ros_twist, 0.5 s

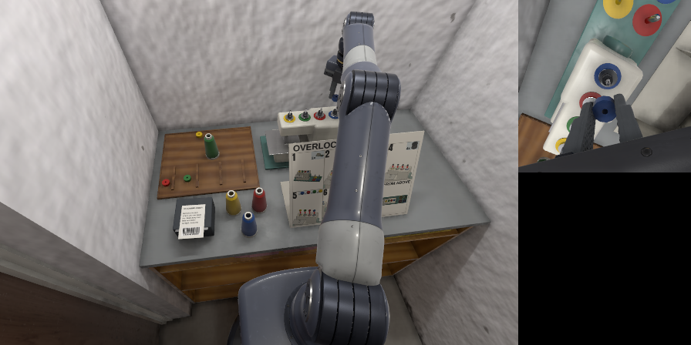R 692 -209 270, -1 1 -100, -70 -71 0, 25. Base. Head -7 54. Camera 15 143 818, 58 -7 -81, -13 -99 0

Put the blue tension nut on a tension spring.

twist: {linear: {x: 0.005, y: -0.027, z: -0.040}, angular: {x: -0.01, y: -0.01, z: 0.03}}
gripper: {position: 0.000}
cmd_vel: {linear: {x: 0.000, y: 0.000}, angular: {z: 0.000}}
head: {pan: 0.00, tilt: 0.00}
